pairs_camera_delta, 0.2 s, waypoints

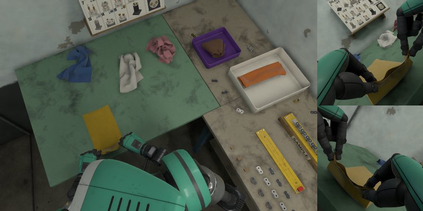R -177 186 1183, -54 10 83, -68 -64 -36, 0, tips 14 40 125, 17 53 126, 6 45 63, -10 43 56, -22 42 51. L -280 228 1163, 15 -19 97, -6 98 20, 0, tips 14 -41 126, 18 -55 127, 6 -45 64, -10 -43 57, -22 -42 52. Base. Camera 2042, 0 -39 -92

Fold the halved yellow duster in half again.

R: position x=-9 y=-25 z=-10 rotation rx=-7.1 ry=+4.9 rz=-1.2 grip=+1 thumb thumb_x=+2 thumb_y=+15 thumb_z=-5 index index_x=+2 index_y=-16 index_z=-6 middle middle_x=+0 middle_y=+0 middle_z=+0 ring ring_x=+0 ring_y=+0 ring_z=+0 little little_x=+1 little_y=-1 little_z=+1 | L: position x=-11 y=-24 z=-8 rotation rx=-8.8 ry=+2.2 rz=-2.1 grip=+1 thumb thumb_x=+2 thumb_y=-16 thumb_z=-6 index index_x=+2 index_y=+17 index_z=-6 middle middle_x=+0 middle_y=+0 middle_z=+0 ring ring_x=+0 ring_y=+0 ring_z=+0 little little_x=+0 little_y=+0 little_z=+0 | base forward=+0 left=+0 turn_left=+0.1
